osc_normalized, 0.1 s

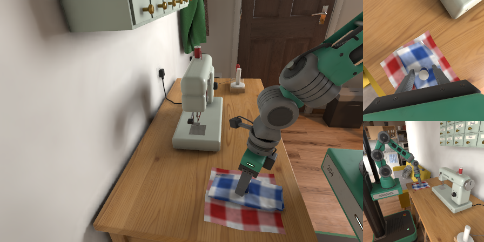R 418 3 33, 16 -6 -99, -38 -93 0, 54. Camera 487 441 511, 19 -83 -52, -98 -19 -6

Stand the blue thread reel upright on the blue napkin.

[-0.010, 0.000, 0.109, 0.000, 0.000, 0.000, -0.09]
